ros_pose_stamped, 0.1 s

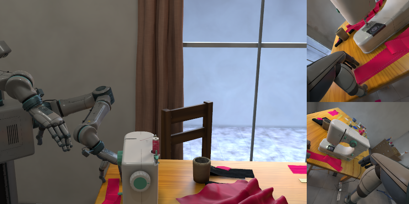R 599 0 1029, 0 0 -100, 88 48 0, 93, tips 15 -10 122, 21 103 119, 4 105 123, -13 105 119, -28 101 98. L 522 282 776, 1 1 -100, -62 -78 -1, 62, tips 15 -9 122, 21 -86 123, 4 -86 123, -12 -87 120, -28 -88 105. Camera 1686 -515 1488, -73 63 -26, 66 75 0
right_pose: {position: {x: 0.5985, y: -0.0002, z: 1.0291}, orientation: {x: 0.510, y: 0.860, z: 0.000, w: 0.000}}
right_gripper: {position: 0.0931}
right_thumb: {thumb_x: 0.0148, thumb_y: -0.0097, thumb_z: 0.1220}
right_index: {index_x: 0.0213, index_y: 0.1034, index_z: 0.1191}
right_middle: {middle_x: 0.0039, middle_y: 0.1051, middle_z: 0.1229}
right_ring: {ring_x: -0.0126, ring_y: 0.1054, ring_z: 0.1195}
right_little: {little_x: -0.0284, little_y: 0.1015, little_z: 0.0984}
left_pose: {position: {x: 0.5223, y: 0.2817, z: 0.7765}, orientation: {x: -0.944, y: 0.329, z: -0.004, w: 0.006}}
left_gripper: {position: 0.0620}
left_thumb: {thumb_x: 0.0151, thumb_y: -0.0088, thumb_z: 0.1220}
left_index: {index_x: 0.0210, index_y: -0.0861, index_z: 0.1232}
left_middle: {middle_x: 0.0042, middle_y: -0.0855, middle_z: 0.1230}
left_ring: {ring_x: -0.0121, ring_y: -0.0872, ring_z: 0.1196}
left_little: {little_x: -0.0278, little_y: -0.0876, little_z: 0.1048}

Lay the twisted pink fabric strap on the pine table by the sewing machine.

right_pose: {position: {x: 0.5986, y: -0.0003, z: 1.0290}, orientation: {x: 0.510, y: 0.860, z: 0.000, w: 0.000}}
left_pose: {position: {x: 0.5225, y: 0.2822, z: 0.7745}, orientation: {x: -0.944, y: 0.329, z: -0.004, w: 0.009}}
left_gripper: {position: 0.0405}
left_thumb: {thumb_x: 0.0151, thumb_y: -0.0199, thumb_z: 0.1220}
left_index: {index_x: 0.0210, index_y: -0.0761, index_z: 0.1232}
left_middle: {middle_x: 0.0042, middle_y: -0.0735, middle_z: 0.1230}
left_ring: {ring_x: -0.0121, ring_y: -0.0762, ring_z: 0.1196}
left_little: {little_x: -0.0278, little_y: -0.0766, little_z: 0.1078}
